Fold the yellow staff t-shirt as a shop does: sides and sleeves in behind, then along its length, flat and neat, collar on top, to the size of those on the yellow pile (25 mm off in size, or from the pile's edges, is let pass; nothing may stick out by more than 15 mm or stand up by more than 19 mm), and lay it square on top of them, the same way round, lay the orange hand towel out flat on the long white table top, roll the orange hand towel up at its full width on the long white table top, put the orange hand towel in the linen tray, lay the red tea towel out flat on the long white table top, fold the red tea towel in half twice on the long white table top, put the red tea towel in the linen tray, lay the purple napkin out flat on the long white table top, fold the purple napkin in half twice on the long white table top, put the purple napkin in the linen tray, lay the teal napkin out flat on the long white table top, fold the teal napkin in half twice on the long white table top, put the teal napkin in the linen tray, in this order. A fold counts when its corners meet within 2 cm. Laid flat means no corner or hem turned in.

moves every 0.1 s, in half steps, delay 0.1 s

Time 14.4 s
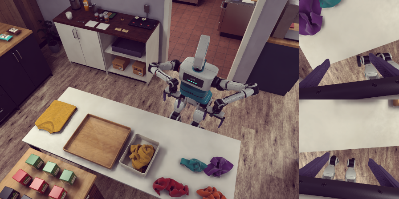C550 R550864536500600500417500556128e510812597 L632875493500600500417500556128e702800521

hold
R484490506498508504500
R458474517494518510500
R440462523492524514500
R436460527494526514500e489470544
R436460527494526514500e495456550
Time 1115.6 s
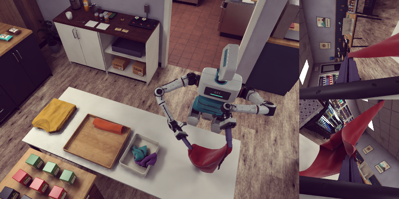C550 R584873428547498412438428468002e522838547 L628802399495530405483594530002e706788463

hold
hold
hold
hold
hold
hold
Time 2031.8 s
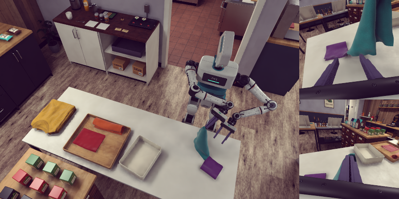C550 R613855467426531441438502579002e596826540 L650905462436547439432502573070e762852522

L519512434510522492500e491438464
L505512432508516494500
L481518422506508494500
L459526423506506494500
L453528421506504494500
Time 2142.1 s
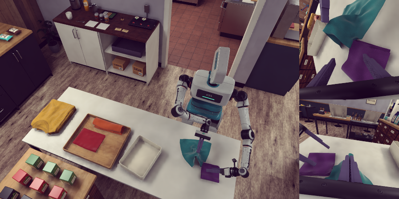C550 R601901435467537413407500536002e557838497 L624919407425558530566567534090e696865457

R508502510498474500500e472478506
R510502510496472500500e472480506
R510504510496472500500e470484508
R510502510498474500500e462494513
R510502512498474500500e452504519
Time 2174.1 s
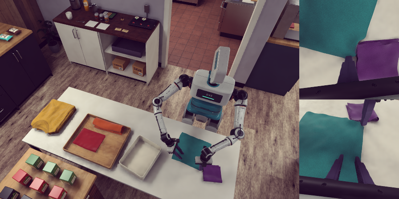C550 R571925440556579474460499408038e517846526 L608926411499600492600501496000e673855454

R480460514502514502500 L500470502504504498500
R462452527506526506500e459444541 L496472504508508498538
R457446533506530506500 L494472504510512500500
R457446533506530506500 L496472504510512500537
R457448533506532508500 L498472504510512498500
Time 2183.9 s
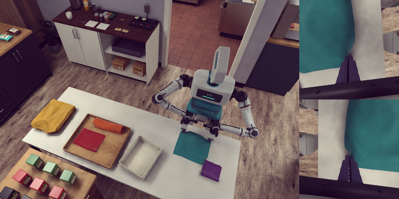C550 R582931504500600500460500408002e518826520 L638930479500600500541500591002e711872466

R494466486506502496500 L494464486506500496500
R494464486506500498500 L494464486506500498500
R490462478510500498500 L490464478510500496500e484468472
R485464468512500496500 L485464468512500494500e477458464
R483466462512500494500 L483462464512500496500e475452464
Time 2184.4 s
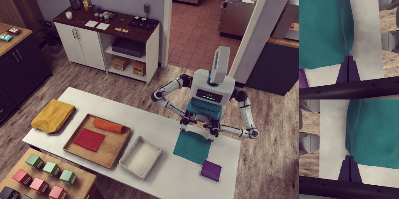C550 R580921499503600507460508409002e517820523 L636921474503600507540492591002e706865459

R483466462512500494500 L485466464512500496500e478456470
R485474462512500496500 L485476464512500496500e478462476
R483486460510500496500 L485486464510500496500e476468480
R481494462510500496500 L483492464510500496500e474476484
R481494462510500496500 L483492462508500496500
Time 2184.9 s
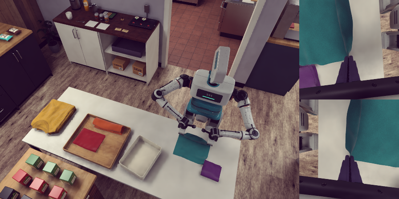C550 R575915488509598518461520410002e518819521 L632914464508598518540480589002e699855453

R483492462508500496500 L483492462508500496500
R485494462508500498500 L483494464508500496500e470482491
R483502462508500498500 L483502464508500498500e472476488
R483508462506500498500 L483510462506500498500e472482492
R483510462504500498500 L485512462504500498500
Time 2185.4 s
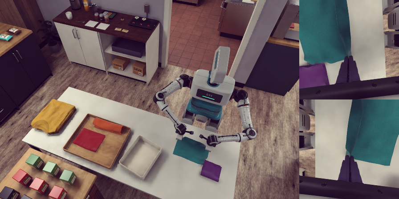C550 R570914478512596526462529412002e522823516 L627913454512596527539471587002e691851451

R483512462504500498500 L483510462504500498500
R483514462504500498500 L485512464504500498500
R483514462504500498500 L485514462504500498500
R483518464 L485520462
R483524464 L485526464
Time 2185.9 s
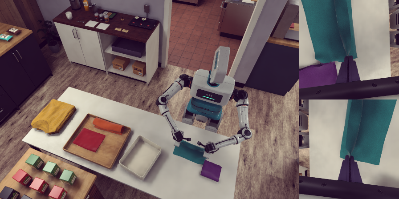C550 R566917468515594531463534414002e529829511 L622916443514594532538465586002e680850451

R483528462 L485528464
R485528464 L483528466
R490524474e528514482 L488526474
R492520482 L492522482
R494520486 L494520486
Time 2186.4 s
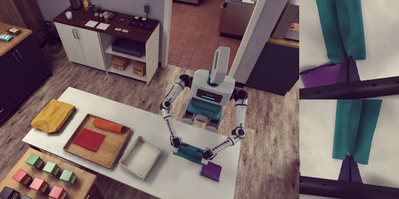C550 R562924459514594531463534414002e536834506 L619924435514594532538466586002e671851453

R496520490 L494518490
R498512492 L498510494
hold
hold
hold
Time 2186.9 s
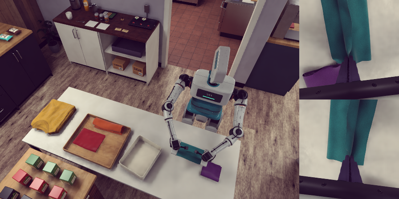C550 R561927457514594530463533413002e538836505 L618926433514594531538466586002e669851454

R498500500
hold
R500504500 L498502498
R500506500500500500514 L498504496500500500515
R498504496496500502507 L498502494494500502507
R498500492490500506514 L498498494488500504514
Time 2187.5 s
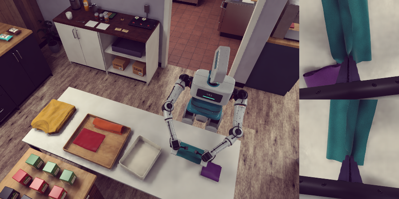C550 R561928457514595529462532413002e538836505 L618927432513595529539468586003e669851454

R498498492486500506500 L498498494486500506500
R496498494484500506517 L498498494486500506516
R496498492486500506500 L498498492486500506500
R498498492486500506508 L498498492486500506508
R496498490484500506500 L498498492486500506500
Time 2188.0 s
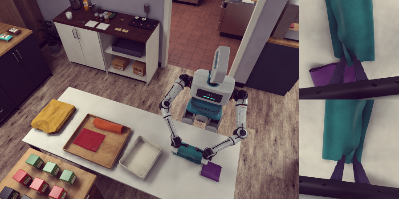C550 R560928455507598516461518410033e532832508 L617926430507598516540482590032e678852452

R496498490484500506508e482478512 L496498492484500508508
R496498492484502506500e484478510 L496498490484500508500
R498496490484500506508e486478510 L498500490484500506508
R496498492484500506500e486484510 L496498490484500506500
R498498492484500506500 L496498492486500506500e524496496
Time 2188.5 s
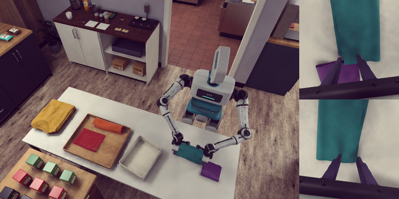C550 R559927452501600500460501408049e528827511 L616926428501600501541499591048e685852451

R500498496490500504500 L498498494490500504500e516492496
R500500498
hold
hold
hold
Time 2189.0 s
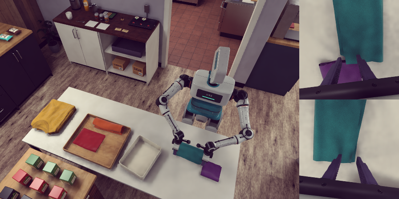C550 R559927451499600496460496408049e527826512 L616926428499600496541504591048e687851451

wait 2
R496504492 L500486502
R492508486 L500470502
R490508484 L500464500
R488508484 L500468500
R490508484 L498472502
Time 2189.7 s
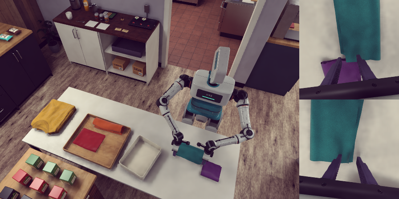C550 R557929448499600496460496408049e528828511 L616920428499600496541504591048e688849450

R494506484 L496476504
R494504486 L496476506
R494506486 L496476506
R494506486 L496478504
R496506486 L496480504
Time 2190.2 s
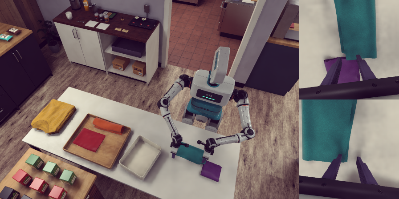C550 R555930444499600496460496408049e530831509 L615913429499600496541504591048e688846449

R498504490 L496488504
L500496502
hold
R498498500
R498486500
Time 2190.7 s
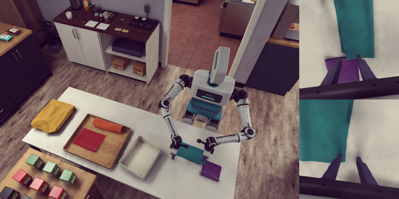C550 R554931443499600496460496408049e531831509 L615911430499600496541504591048e687846449

R498470502
R498462502e492472504
R498466502e494472504
R500478502
hold
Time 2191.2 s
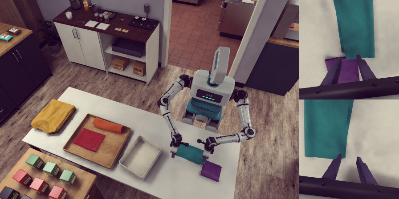C550 R554923443499600496460496408049e529826510 L615911429499600496541504591048e687845449

hold
hold
R506500514496512498500 L492500502498512500500
R512498528492526496500 L486498504496524498500
R513494534490532494500 L484498506494528496500
R513494534488532494500 L486498506494528498500
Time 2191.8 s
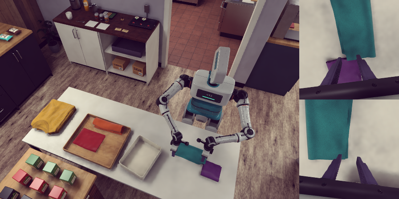C550 R556922447500600492449493415049e524823514 L613911430499600494551505586048e685845449

R515496534490532494500 L486498506494530498500
R515494532490530494503 L486498506494530496503
R513494532490530494500e480484522 L486498506494528496500
R513496534490532494500e482482522 L484498506494528498500
R513496534490532494500 L484498506494528498496
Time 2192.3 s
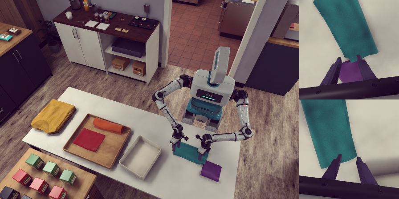C550 R559921456501598481425488435049e518819522 L609910432500599489573508568051e682843449

R513496534492530494503 L486500506494528496495
R513494532490532494495 L484498504494528496500
R513496534490532494500 L484498506496528498500
R513496534490530494500 L484498506496530498500
R510496530490530494505 L482500506494530498500
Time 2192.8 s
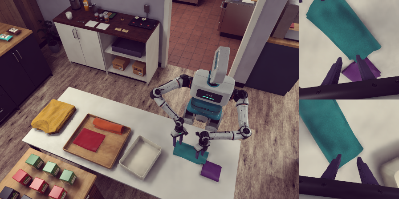C550 R563920465499596471409487461049e513819528 L605910433499599484589508545046e679843449

R508500520492530494500 L466506513494528496500
R504504510492528494500e498510502 L450512521494528496500
R504506506492526494500 L442518523494528496500
R504506506492524496500 L442520523494528496500
R504506508492526496500 L444518523494528496500
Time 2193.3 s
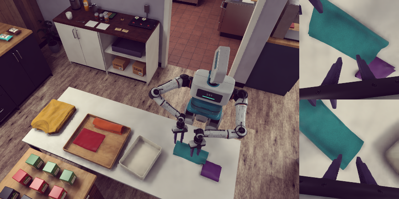C550 R565920469495593464401489488047e512823529 L593913437497598479598507519046e667843452

R504506506490526494500 L444518523494530498500
R502506506490524494500 L444518525494530498500
R502506508492524494500 L444518525494528496500
R502506506492526494500 L442518523494528496500
R502506508492526494500 L444518523494528496500e450498525
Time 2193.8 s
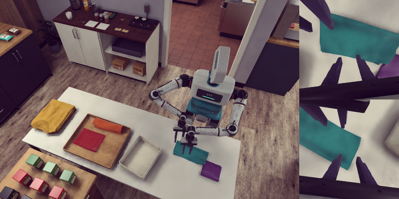C550 R566922471490590458401495513047e511829530 L578918444495597475600503491046e653845458

R504506508492526496500e506520492 L444518523494528498500
R502506506490526496500e506518492 L442516523494530498500
R504506508490524494500 L442516523494530498500
R504506508492522494500 L446516523496526498500
R502504504496514498500 L466510515498516498500
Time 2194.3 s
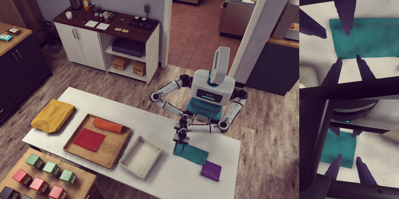C550 R567923473483587453407502536047e513836529 L562923450491595472593498464046e640845467

L488502504498506500500
hold
R500500500500500500500
L500500500
hold
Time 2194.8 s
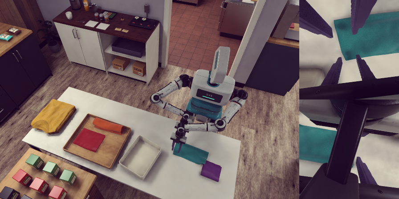C550 R567924474482586453409502540047e513836528 L559923451490595471591498459046e639845468

R498508498 L500508500
R496522494 L498522498
R494528492 L496528498
R498522496 L498522500
R500516498 L500516500
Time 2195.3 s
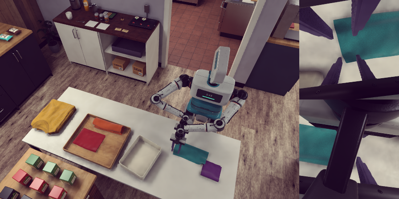C550 R566928472482586453409502540047e514839528 L559928451490595471591498459046e638848470

R502514500 L500514500
R502510500500500500492 L500510498500500500492
R504504498 L504508498
R506502496500500500485 L508508496500500500485
R508502496 L510508496
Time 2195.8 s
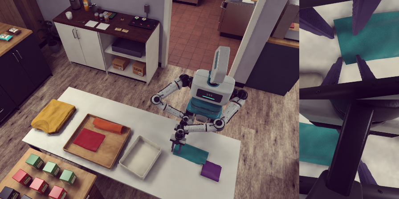C550 R567930472482586453409503540035e515841528 L559929451489595471591497459046e638849470

R506502496500500500489 L512508494502500500478
R506504496 L510508496502500500500
R508504496502500500490e508496488 L510508496500498500490
R508504498 L512508496500498500490
R508504498502500500493 L510508496502500500494
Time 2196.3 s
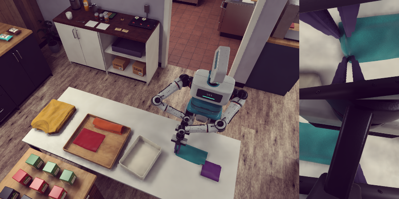C550 R569930471481586453408502540016e516841525 L561929450489595471591498459014e640849468

R508504498 L510508494
R508504498500500500493 L510508494500500500495
R508504498500500500493 L512508494
R508504500502500498493
L506508494
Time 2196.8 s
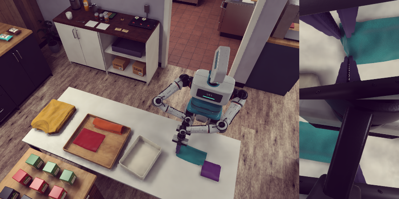C550 R571930470481586453409502541013e518841524 L563929449489595471591498459003e642849466

hold
hold
hold
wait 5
R506490500502500502500 L508492494502500502500
R512476498504500506500 L514478492504500506500
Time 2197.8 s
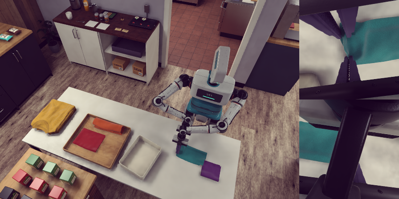C550 R572929470481586453409502540013e518841523 L564929449489595472591499459003e644848465

R514466494504500508500 L512468490504500510500
R516466494502500506500 L512466492504500510500
R522466490502500506500e523480470 L520464490504500510500
R532466485502500506500e533478461 L530464486504498512500
R538464483502500506500 L536464483506498512500
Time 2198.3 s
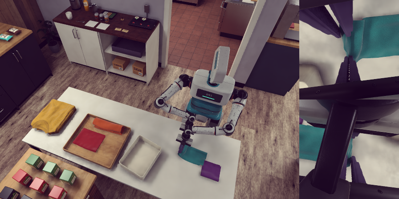C550 R577920467476586455409496540013e524836515 L569919446479594475591510460003e656845456

R538466481502500506500 L536466483506500512500
R536476481502500506500 L536476483504500512500
R538486481502500504500 L536486483504500510500
R540492481502500504500 L536494483504500510500
R538494483502500504500 L536496483504500510500
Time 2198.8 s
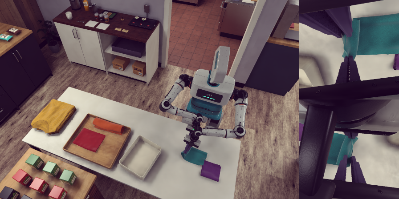C550 R588914462472586457409490540013e536835506 L579913442469593479589521460003e674844450

R538494483500500504500e544496473 L536494483504500510500
R538494483500498504500 L536494483504500508500e554494491
R538500483 L536502483504500508500
R538506481502500502500 L534508483504500506500
R538510481 L536512483502500506500
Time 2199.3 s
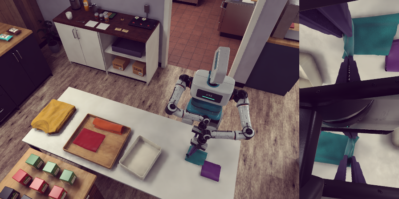C550 R598914457469585458409487540013e547836500 L589913437461591483587530461003e689844449

R538512483500500502500 L536510483502500506500
R538512483500500502500 L536510483502500506500
R538512483500500502500 L536512483502500504500
R538516483e546506489 L534518483
R538522483500498500500 L534524485
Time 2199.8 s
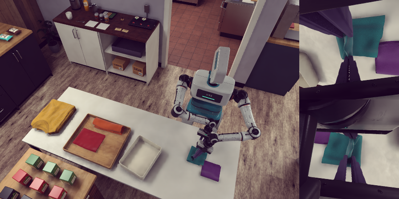C550 R608917452467585459410484540013e560839496 L599917432457589484586534462003e700846450

R538526483 L534528485
R536526483 L534526483
R526522488 L524520488
R516518492 L516518492
R512516494 L512516494
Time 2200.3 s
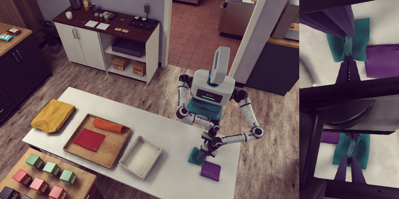C550 R616924449467585459410484540013e569843496 L606923429458589484586534462003e706848452

R512514496500500500500 L512514494
R508508498
L502502498
R500500500
hold
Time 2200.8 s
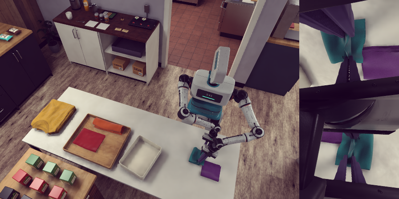C550 R618926448467585459410484540013e571845496 L608925428458589484586534462003e707848452

L500502500500500502500
R504504500 L500504500
R506508498500500500504 L500506500500500500514
R506506496500500498500 L504506500498500494506
R508502498498500494514 L506502498496500488513
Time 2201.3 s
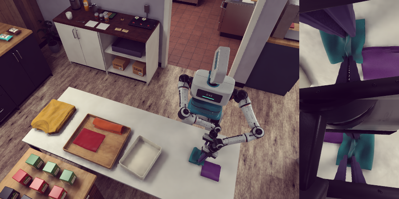C550 R619927447468585459409485540013e572845496 L608926428459590484586533461003e707849452

R508498498498500494503 L506498496494500486500
R508496498498500494506 L508496496494500486521
R506496496496500494500 L508496498496500486500
R506498496496500492505 L508498498494500484512
R508500496498500492500 L508498496494500484500
